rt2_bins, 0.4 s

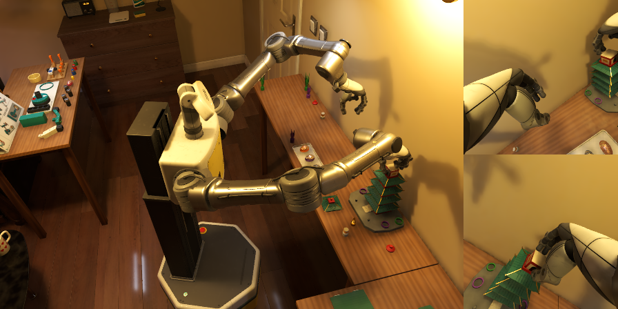R 779 27 1026, 15 7 -99, 91 37 16, 44, tips 14 21 134, 26 81 135, 7 81 135, -11 44 69. L 635 243 1117, 0 0 -100, -96 -28 0, 35, tips 14 -25 134, 26 -77 135, 7 -77 135, -11 -43 72. Base. Camera 424 -972 1995, -17 71 -68, 98 16 -8

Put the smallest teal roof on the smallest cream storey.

0 128 85 136 129 133 100 147 128 128 128 128 128 128 128 128 128 128 128 128 119 89 83 128 128 128 166 128 128 128 128 128 128 128 128 128 128 128 128 128 128 128
